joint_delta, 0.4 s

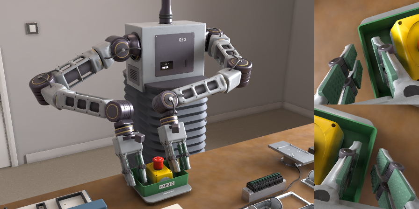R joints 2 69 -12 117 -127 65 33, 555 -412 56, 49 2 -87, 0 -100 -2, 28. L joints 75 -12 -95 72 46 -80 -91, 558 -247 61, 51 -3 -86, 0 -100 3, 28. Torso joints 305. Camera 1443 -804 640, -84 44 -32, 47 88 -1

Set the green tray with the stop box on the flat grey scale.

R494550556532564529508539 L538528541562527447495539
